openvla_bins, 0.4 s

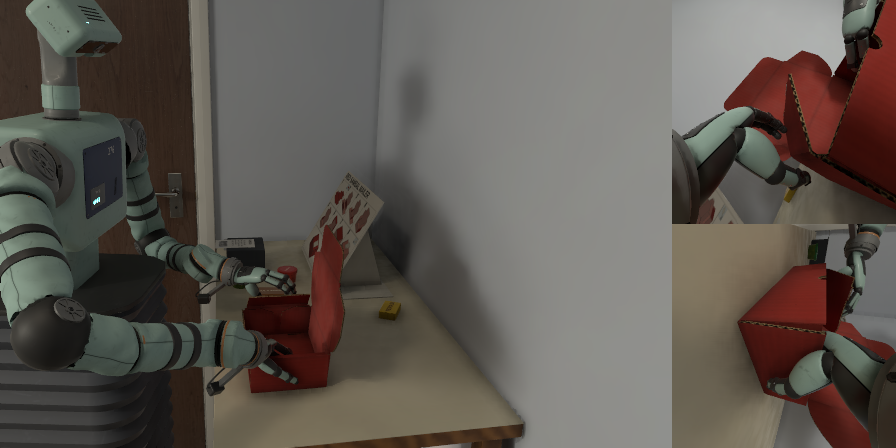R -82 287 1073, 69 66 30, -6 -36 93, 15, tips 13 25 105, 17 53 106, 4 53 105. L -124 170 1261, 70 69 18, -65 51 57, 61, tips 13 -3 104, 18 -76 105, 3 -76 105. Base. Camera 610, 3 -96 -28

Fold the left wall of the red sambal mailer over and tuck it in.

128 128 128 128 128 128 49 128 128 128 128 128 128 128 128 128 128 139 123 189 174 140 171 128 124 128 127 131 128 128 129 128 128 128 128
